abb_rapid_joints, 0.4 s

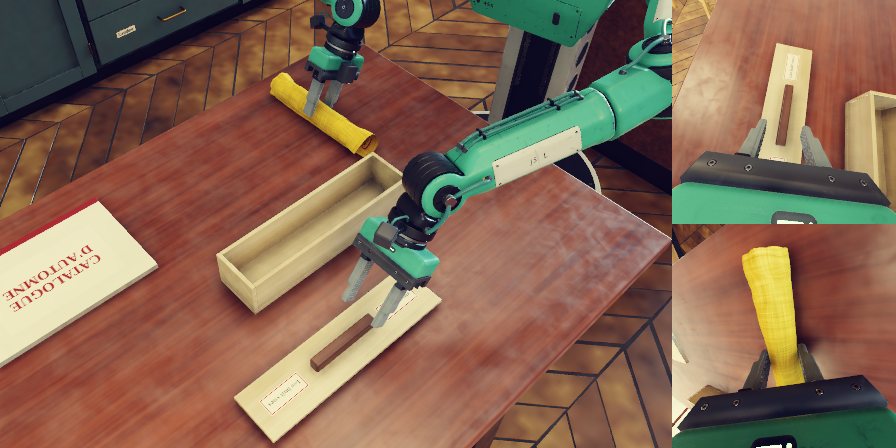R joints 102 52 -115 129 -124 74 7, 528 -234 25, 46 -9 -89, -87 18 -47, 40. L joints 98 14 -113 51 92 -47 29, 896 118 83, 56 -12 -82, -21 -98 0, 50. Torso joints 456. Camera 1382 395 922, -53 -36 -76, -57 82 1
T_ROB_R: MoveAbsJ [101.8,51.8,-115.4,129.4,-123.7,74.2,6.7], vmax, fine, tool0;
T_ROB_R: g_MoveTo 40.2;
T_ROB_L: MoveAbsJ [97.6,14.0,-112.7,50.7,92.3,-46.7,29.5], vmax, fine, tool0;
T_ROB_L: g_MoveTo 50.2;
Set_torso [456.3];

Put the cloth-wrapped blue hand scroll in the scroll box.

T_ROB_R: MoveAbsJ [102.1,51.8,-115.2,129.1,-122.6,74.2,6.1], vmax, fine, tool0;
T_ROB_R: g_MoveTo 36.4;
